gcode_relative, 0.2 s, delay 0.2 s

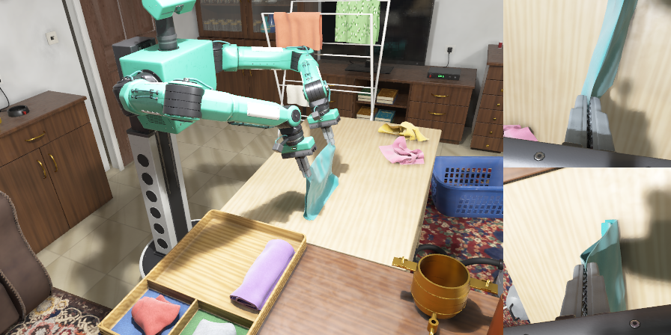R 655 -115 964, 33 0 -94, -94 1 -33, 2. L 657 137 963, 32 0 -95, -95 0 -32, 2. Base. Camera 1060 -1191 1668, -43 75 -51, 88 46 -7

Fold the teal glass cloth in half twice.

T1 G91 G1 X-9.7 Y-0.2 Z-11.8 A0.1 B-1.6 C0.0 S0.0
T2 G91 G1 X-10.8 Y0.3 Z-10.7 A0.0 B-2.2 C0.0 S0.0
